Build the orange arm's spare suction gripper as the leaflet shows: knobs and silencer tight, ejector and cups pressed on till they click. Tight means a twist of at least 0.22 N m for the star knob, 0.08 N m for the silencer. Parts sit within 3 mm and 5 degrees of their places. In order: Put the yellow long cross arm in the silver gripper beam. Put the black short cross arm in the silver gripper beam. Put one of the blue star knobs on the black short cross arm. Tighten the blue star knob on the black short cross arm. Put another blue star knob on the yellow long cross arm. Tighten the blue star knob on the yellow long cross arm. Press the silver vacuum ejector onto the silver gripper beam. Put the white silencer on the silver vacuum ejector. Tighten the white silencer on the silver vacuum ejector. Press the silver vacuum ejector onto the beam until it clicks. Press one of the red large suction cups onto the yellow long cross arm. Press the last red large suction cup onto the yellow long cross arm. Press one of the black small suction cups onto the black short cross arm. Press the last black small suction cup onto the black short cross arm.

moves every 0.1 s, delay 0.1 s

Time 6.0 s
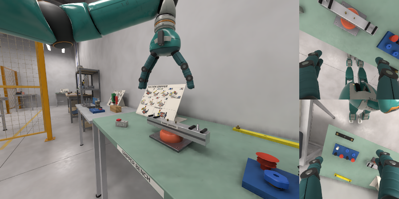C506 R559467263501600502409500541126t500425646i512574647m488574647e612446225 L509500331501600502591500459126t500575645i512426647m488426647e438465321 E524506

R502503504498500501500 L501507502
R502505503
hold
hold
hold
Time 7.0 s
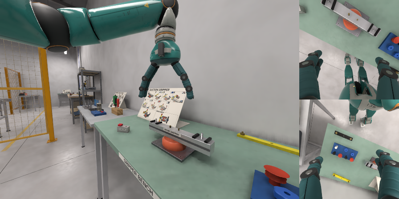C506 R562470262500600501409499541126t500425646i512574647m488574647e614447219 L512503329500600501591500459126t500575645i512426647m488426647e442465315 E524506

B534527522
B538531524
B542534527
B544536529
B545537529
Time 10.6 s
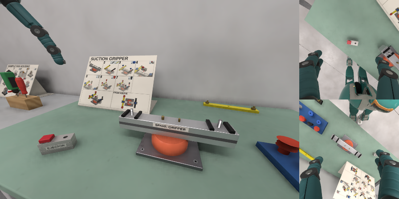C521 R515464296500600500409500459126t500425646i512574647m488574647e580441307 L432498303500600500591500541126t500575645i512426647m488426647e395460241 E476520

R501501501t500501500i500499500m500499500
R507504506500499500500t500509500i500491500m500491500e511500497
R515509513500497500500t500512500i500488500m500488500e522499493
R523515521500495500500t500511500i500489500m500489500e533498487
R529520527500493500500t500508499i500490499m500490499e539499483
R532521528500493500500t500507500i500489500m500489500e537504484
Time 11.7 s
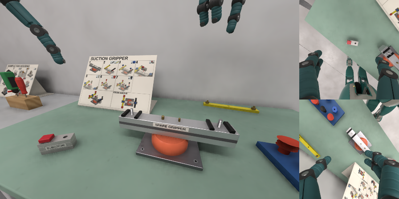C521 R539480318500600500418500443080t500447646i512544647m488544647e605445297 L431498303500600500591500541126t500575645i512426647m488426647e395460241 E476520

R532523526500493500500t500509500i500495500m500495500
R531523527501493500500t500509500i500496500m500496500
R531522528501493499500t500509500
R531521528500493499500t500504499i500493499m500493499
R532521528500493500500t500502500i500499500m500499500
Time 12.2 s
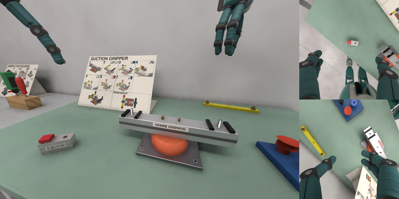C521 R557493333500600500426500432060t500460646i512537647m488537647e615450291 L431498303500600500591500541126t500575645i512426647m488426647e395460241 E476520

R532521528501493500500t500501500
R532521528501493500500
R531521528501493500500e502503499
R531521528501493500500
R531521527501493499500
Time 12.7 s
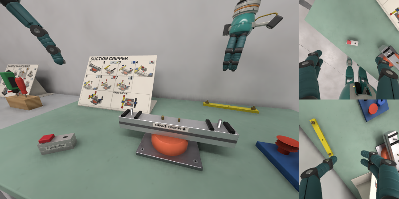C521 R576505350499600500437499422058t500461646i512536647m488536647e618454289 L431498303500600501591500541126t500575645i512426647m488426647e395459241 E476520

R532523526500493499500
R532523526500493500500
R530525527501493500500
R527529526501493500500
R524532523501493499500
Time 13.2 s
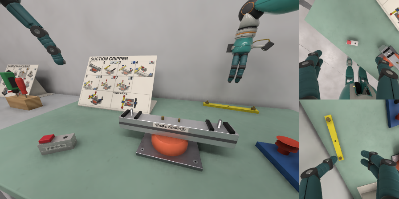C521 R591517363500600499446499416058t500461646i512537647m488537647e616459292 L431498303500600500591500541126t500575645i512426647m488426647e395460241 E476520

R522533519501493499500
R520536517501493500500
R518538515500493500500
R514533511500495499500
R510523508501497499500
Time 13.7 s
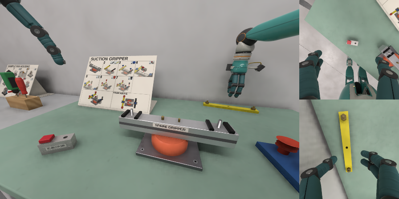C521 R602537372500600499458499409058t500462646i512537647m488537647e611469298 L431498303500600500591500541126t500575645i512426647m488426647e395460241 E476520

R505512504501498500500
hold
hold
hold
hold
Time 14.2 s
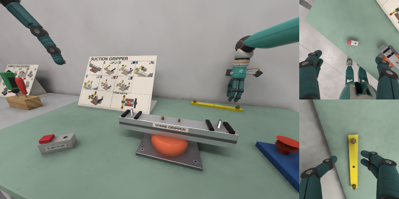C521 R604541374500600500460500408058t500462646i512537647m488537647e609473300 L431498303500600500591500541126t500575645i512426647m488426647e395460241 E476520

hold
hold
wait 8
R495502501t500504500i500496500m500496500
R489504501t500505500
R482505503t500501500i500499500m500499500
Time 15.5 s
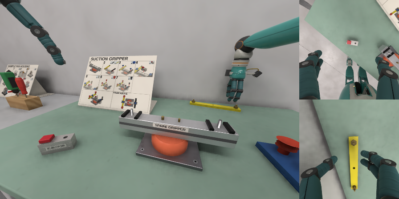C521 R602542374500600500460500408055t500463646i512535647m488535647e609473300 L431498303500600500591500541126t500575645i512426647m488426647e395460241 E476520

R479506504t500506499i500495499m500495499
R476507504t500501500i500499500m500499500
R477507504t500505499i500496499m500496499
R478509504t500499500i500500501m500500501
R481511504500501500500i500501500m500501500
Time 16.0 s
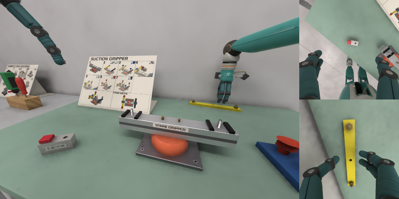C521 R590546376500600500460500408046t500468645i512531646m488531646e603476303 L431498303500600500591500541126t500575645i512426647m488426647e395460241 E476520

R486515503t500499500i500501500m500501500
R492517502e494505503
R497517500
R499512500
R500506500
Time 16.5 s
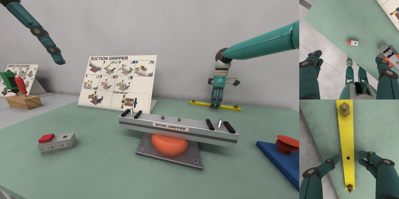C521 R585553377500600500459500409048t500467645i512532646m488532646e600479305 L431498303500600500591500541126t500575645i512426647m488426647e395460242 E476520

hold
R500502500
hold
Rt500504500i500496500m500496500
hold
R501502501t500504500
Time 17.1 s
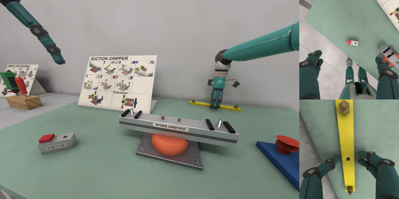C521 R585554377500600500459500409044t500469645i512530646m488530646e600480306 L431498303500600500591500541126t500575645i512426647m488426647e395460242 E476520

Rt500504500i500496500m500496500
Rt500504500i500496500m500496500
Rt500504500i500496500m500496500
Rt500504500i500496500m500496500
Rt500504500i500496500m500496500
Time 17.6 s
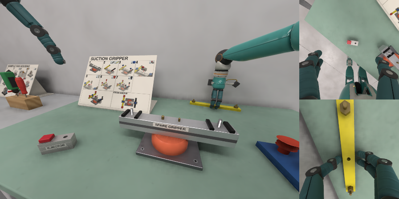C521 R586554377500600500459500409035t500474645i512526646m488525646e600480306 L431498303500600500591500541126t500575645i512426647m488426647e395460242 E476520

R500502500t500504500i500496500m500496500
Rt500504500i500496500m500496500
Rt500504500i500496500m500496500
Rt500504500i500496500m500496500
Rt500501500i500501500m500501500
Rt500510497i500494498m500494498
Rt500519492i500487495m500486495
Rt500525489i500481493m500481493
hold
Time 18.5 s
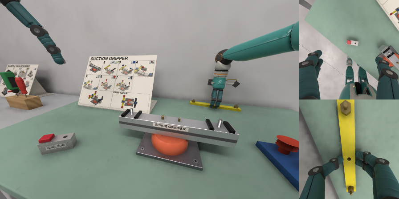C521 R586554377500600500459500409025t500479645i512521646m488521646e600480306 L431498303500600500591500541126t500575645i512426647m488426647e395460242 E476520

Rm500481494
Ri500482494
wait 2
R500500500
R499498500
R499495500
R500492500
R500490500
R500489500
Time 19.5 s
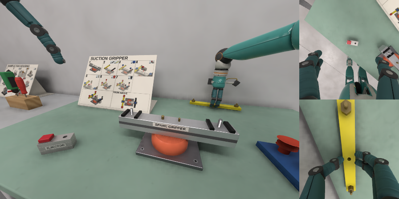C521 R585551377500600500459500409024t500479644i512520646m488520646e600478305 L431498303500600500591500541126t500575645i512426647m488426647e395459241 E476520

R500488500
R500489500
hold
R500498499
hold
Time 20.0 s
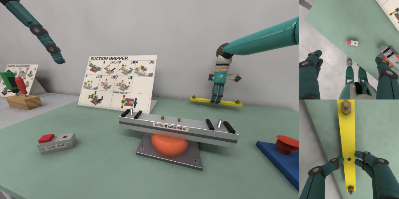C521 R585547377500600500459500409024t500479644i512520646m488520646e601477305 L431498303500600500591500541126t500575645i512426647m488426647e395460241 E476520

R500499500
R499498500
R497492497500501500500
R495484494500503500500
R492474492500505500500
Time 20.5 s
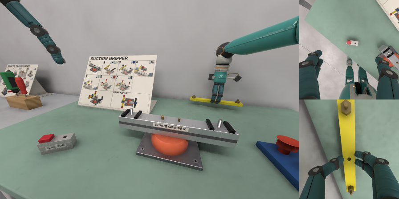C521 R585546377500600500459500409024t500479644i512520646m488520646e601476305 L431498303500600500591500541126t500575645i512426647m488426647e395460241 E476520

R489468490500506500500
R485468487500506500500
R482474485500507500500
R478479482500510500500
R474484480500512500500e505487495
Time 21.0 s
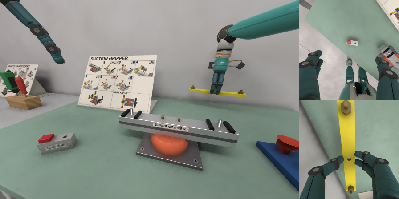C521 R577530370500600501447501415024t500479644i512520646m488520646e607467301 L431498303500600500591500541126t500575645i512426647m488426647e395460241 E476520

R470488476499513501500
R468490474499514501500
R468493474499514500500
R468493475500513500500
R468493474500513500500
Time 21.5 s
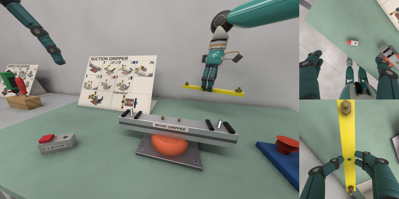C521 R562526358500600500430500429024t500479644i512520646m488520646e609464299 L431498303500600500591500541126t500575645i512426647m488426647e395460241 E476520

R468492474499514501500
R468491475499514501500
R468492476500514500500e490494506
R468493476500514500500
R468493476499513500500
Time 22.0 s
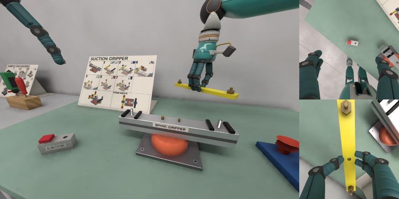C521 R545522345500600501414501449024t500479644i512520646m488520646e606462301 L431498303500600500591500541126t500575645i512426647m488426647e395460241 E476520

R469493476499513501500
R470493476500514501500m500481492
R470493475500514500500
R471492476500513500500
R475493480500510500500
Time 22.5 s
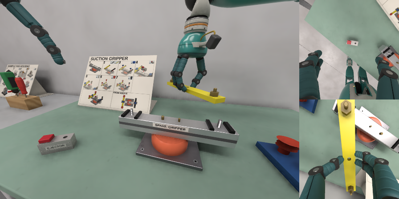C521 R528518331500600501404500472024t500479644i512520646m488520646e599461305 L431498303500600500591500541126t500575645i512426647m488426647e395460241 E476520

R481495486499508500500
R491498493
hold
R500499500
hold
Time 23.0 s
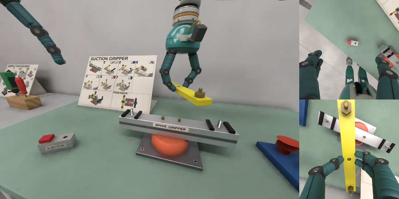C521 R520516325500600500401500484024t500479644i512520646m488520646e593461308 L432498303500600500591500541126t500575645i512426647m488426647e395460241 E476520

B500500499
B502504492
B505510478
B509518461
B512524448
B515528438
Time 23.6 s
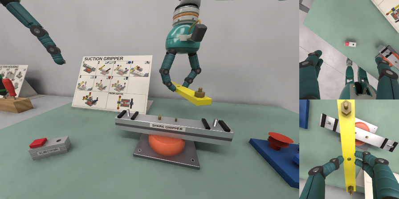C521 R522516325500600500401500487024t500479644i512520646m488520646e594461303 L432498306499600500593500537126t500575645i512426647m488426647e392460248 E476520

B516531432
B517532429
B517530432
B515528438
B512523448
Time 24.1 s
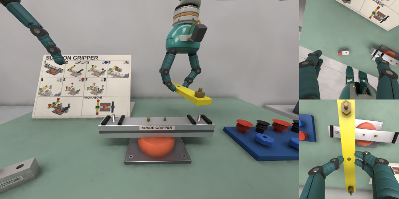C519 R523514324500600500401500486024t500479644i512520646m488520646e595459305 L434496305500600500592500538126t500575645i512426647m488426647e396457244 E476520

B509517462
B505510476
hold
hold
Rt500522491i500481493
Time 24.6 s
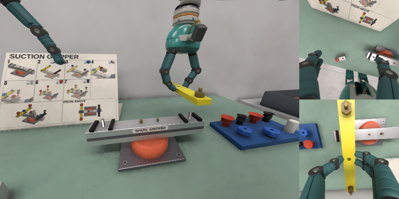C520 R520515324500600500402500483024t500479644i512520646m488520646e593460307 L432497301500600500591500542126t500575645i512426647m488426647e396458239 E476520

hold
hold
hold
hold
R497500498 L500501496500496500500t500498500i500502500m500502500
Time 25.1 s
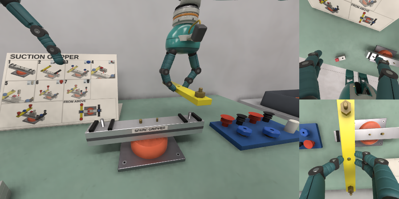C520 R525518327500600500401500484024t500479645i512520646m488520646e598463309 L436500305500600500591500541126t500575645i512426647m488426647e399461243 E476520

R492500496 L498503492500492500500t500490500i500510500m500510500e494495492
R487501494 L497506488500488500500t500488500i500512500m500512500e491492488
R485501493 L496507484500484500500t500489500i500511500m500511500e489495486
R483502493 L496509482500482500500t500492500i500511500m500511500
R483501494 L496509482500482500500t500494500i500511500m500511500
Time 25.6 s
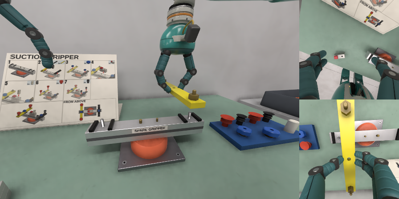C520 R519519324500600500401500484024t500479645i512520646m488520646e592464312 L435502299499600500581500559106t500562646i512439647m488439647e395460237 E476520

R483502493 L496509482500482499500t500495500i500511500m500511500
R483503492 L496509482500482499500t500494500i500511500m500511500
R483502492 L496508482500482500500t500493500i500511500m500511500
R483502492 L496508482500482500500t500492500i500511500m500511500
R484502493 L496509482499482500500t500492500i500511500m500511500
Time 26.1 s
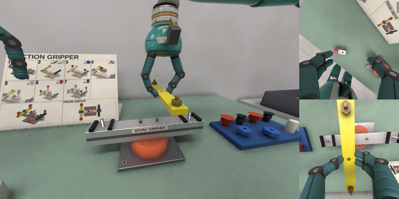C520 R510520320500600500401500484024t500479645i512520646m488520646e584465314 L433507289499600501556500583080t500553646i512456647m488456647e389461229 E476520

R484502493 L497509483499482500500t500491500i500511500m500511500
R484501492 L498508485500483500500t500491500i500505500m500505500
R484501492 L499509486500482500500t500491500i500504500m500504500
R484501492 L499510487500482500500t500490500
R483502492 L499510488500482500500t500498499i500505499m500505499
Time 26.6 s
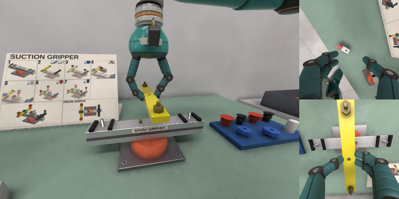C520 R502521316500600500401500484024t500479645i512520646m488520646e577467316 L432512282499600500529500596058t500541646i512466647m488466647e386462223 E476520

R482502492 L499511490500483500500t500491498i500510498m500510498
R482501493 L500512491500483499500t500498500i500501500m500501500
R483501493 L501512492500482499500t500491499i500504500m500504500
R483502492e483499500 L501513493500482500500t500500501i500495501m500495501
R483503492e482499500 L502514495500482500500
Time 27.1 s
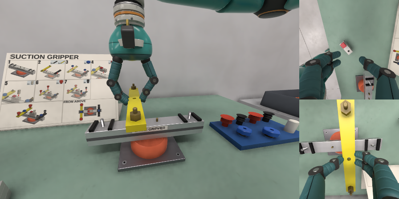C520 R492523312500600500401500484024t500479645i512520646m488520646e565468317 L432518276500600500493500600042t500531645i512472646m488472646e383464219 E476520

R482502493e482500500 L502514497500482500500
R483502493e483501499 L503514498500482500500t500501500
R483502492 L504514498500482500500
R483503493 L504514498500482500500
R484505494 L503515499500483500500
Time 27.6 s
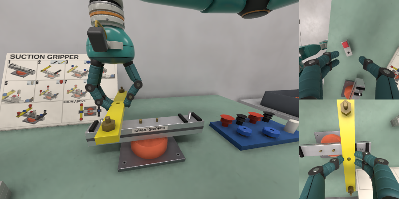C520 R484524308500600500401500484024t500479645i512520646m488520646e558468316 L433525275499600500463499593048t500533646i512468647m488468647e383466219 E476520

R485506495 L503515500500483500500
R486506497 L503514499500483500500
R488505498 L503511499500486500500
R491504499 L502508499500490500500
R495502499 L501505499500494500500
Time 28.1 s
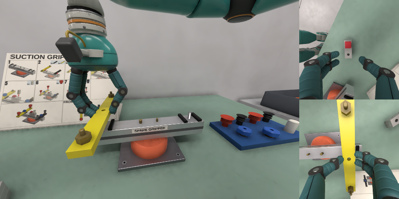C520 R476528306500600500401500484024t500479645i512520646m488520646e550470315 L434533274499600500436500577048t500533646i512468647m488468647e383470220 E476520

hold
hold
hold
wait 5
R500501500
R500502499
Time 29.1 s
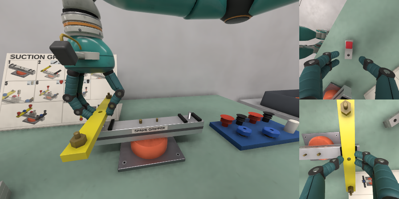C520 R474529306500600500401500484024t500479645i512520646m488520646e549471315 L435534274499600500432500574048t500533646i512468647m488468647e383471220 E476520

R501503498
R501502498
hold
R500500500
hold
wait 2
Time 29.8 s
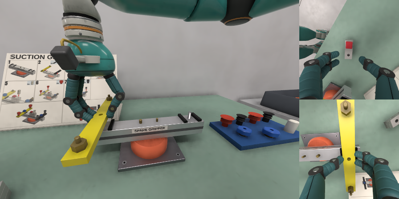C520 R475530305500600500401500484024t500479645i512520646m488520646e549472315 L435534274499600500432500574048t500533646i512468647m488468647e383471220 E476520

R500500500
hold
R500501501
R500502500
R500502500
R500501500
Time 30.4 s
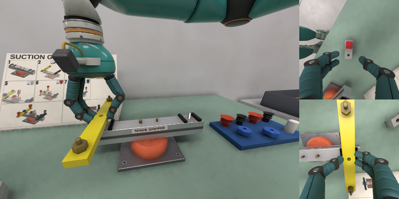C520 R475531305500600500401500484024t500479645i512520646m488520646e549472315 L435534274499600500432500574048t500533646i512468647m488468647e383471220 E476520

R500501500
R500501499
hold
R500500500
hold
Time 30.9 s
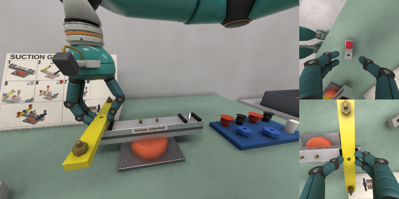C520 R475532305500600500401500484024t500479645i512520646m488520646e549473315 L435534274499600500432500574048t500533646i512468647m488468647e383471220 E476520

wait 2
R500500500
R500502500
R500503500
R500503500
R500503500
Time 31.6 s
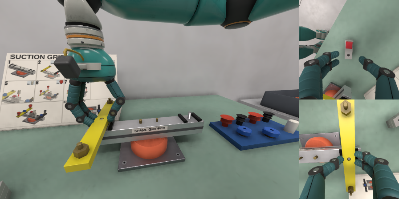C520 R475533306500600500401500484024t500479645i512520646m488520646e549474315 L435534274499600500432500574048t500533646i512468647m488468647e383471220 E476520

R500503500
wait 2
R500503500t500512496i500491497m500490497
Rt500499500i500499500m500499500
Rt500498500i500501500m500502500
Rt500497500i500503500m500503500
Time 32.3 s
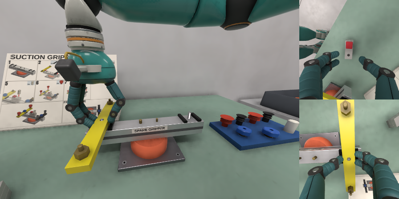C520 R474534306500600500401500484027t500477645i512520646m488520646e548474315 L435534274499600500432500574048t500533646i512468647m488468647e383471220 E476520

Rt500497500i500504500m500504500
Rt500492500i500510500m500509500
Rt500488501i500513501m500512501
Rt500492501i500514502m500514502
Ri500511501m500512501
